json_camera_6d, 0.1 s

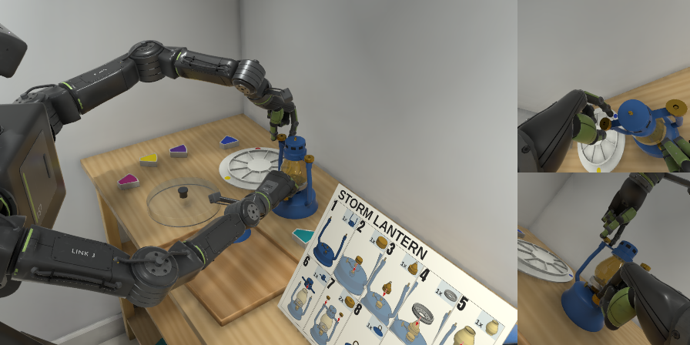R 65 54 1431, 39 29 87, 37 -92 14, 0, tips 21 44 81, 17 47 124, 6 44 74, -10 40 66, -22 38 60. L 62 -96 1451, 2 85 53, -67 40 -62, 5, tips -1 -33 124, 31 -61 125, 7 -44 70, -10 -42 61, -22 -41 55. Base. Camera 870, -2 -85 -53
{"right": {"position": [0.065, 0.054, 1.431], "rotation": [-0.842, -0.273, 0.466, 0.373, -0.917, 0.137], "gripper": 0.000, "thumb": [0.021, 0.044, 0.081], "index": [0.017, 0.047, 0.124], "middle": [0.006, 0.044, 0.074], "ring": [-0.010, 0.040, 0.066], "little": [-0.022, 0.038, 0.060]}, "left": {"position": [0.062, -0.096, 1.451], "rotation": [0.743, 0.338, -0.578, -0.669, 0.403, -0.624], "gripper": 0.005, "thumb": [-0.001, -0.033, 0.124], "index": [0.031, -0.061, 0.125], "middle": [0.007, -0.044, 0.070], "ring": [-0.010, -0.042, 0.061], "little": [-0.022, -0.041, 0.055]}, "base": [0.000, 0.000, 0.000]}

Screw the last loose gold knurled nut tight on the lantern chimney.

{"right": {"position": [0.067, 0.070, 1.437], "rotation": [-0.837, -0.273, 0.475, 0.386, -0.909, 0.157], "gripper": 0.000, "thumb": [0.021, 0.044, 0.081], "index": [0.020, 0.033, 0.118], "middle": [0.006, 0.044, 0.074], "ring": [-0.010, 0.040, 0.067], "little": [-0.022, 0.039, 0.060]}, "left": {"position": [0.063, -0.096, 1.451], "rotation": [0.743, 0.338, -0.578, -0.669, 0.402, -0.624], "gripper": 0.016, "thumb": [0.013, -0.025, 0.124], "index": [0.018, -0.068, 0.125], "middle": [0.007, -0.044, 0.070], "ring": [-0.010, -0.042, 0.061], "little": [-0.021, -0.041, 0.056]}, "base": [0.000, 0.000, 0.000]}
